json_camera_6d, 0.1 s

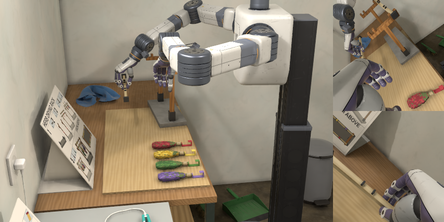R -197 -116 2077, 1 93 38, -97 11 -24, 7, tips 16 34 124, 21 57 126, 4 56 125, -13 53 121, -28 54 109. L 8 -97 1725, 1 94 34, 17 34 -93, 47, tips 15 -16 124, 21 -78 125, 4 -78 125, -12 -78 122, -28 -81 109. Base. Camera 827, -2 -93 -37
{"right": {"position": [-0.197, -0.116, 2.077], "rotation": [0.260, 0.361, -0.895, -0.966, 0.105, -0.238], "gripper": 0.007, "thumb": [0.016, 0.034, 0.124], "index": [0.021, 0.057, 0.126], "middle": [0.004, 0.056, 0.125], "ring": [-0.013, 0.053, 0.121], "little": [-0.028, 0.054, 0.109]}, "left": {"position": [0.008, -0.097, 1.725], "rotation": [0.986, -0.065, 0.152, 0.165, 0.337, -0.927], "gripper": 0.047, "thumb": [0.015, -0.016, 0.124], "index": [0.021, -0.078, 0.125], "middle": [0.004, -0.078, 0.125], "ring": [-0.012, -0.078, 0.122], "little": [-0.028, -0.081, 0.109]}, "base": [0.000, 0.000, 0.000]}

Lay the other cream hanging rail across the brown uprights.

{"right": {"position": [-0.167, -0.167, 2.072], "rotation": [0.277, 0.365, -0.889, -0.961, 0.105, -0.256], "gripper": 0.000, "thumb": [0.016, 0.048, 0.120], "index": [0.020, 0.048, 0.123], "middle": [0.004, 0.054, 0.124], "ring": [-0.012, 0.051, 0.120], "little": [-0.028, 0.054, 0.109]}, "left": {"position": [0.009, -0.097, 1.725], "rotation": [0.986, -0.064, 0.153, 0.165, 0.337, -0.927], "gripper": 0.047, "thumb": [0.014, -0.015, 0.125], "index": [0.021, -0.078, 0.125], "middle": [0.004, -0.078, 0.125], "ring": [-0.012, -0.078, 0.122], "little": [-0.027, -0.080, 0.109]}, "base": [0.000, 0.000, 0.000]}
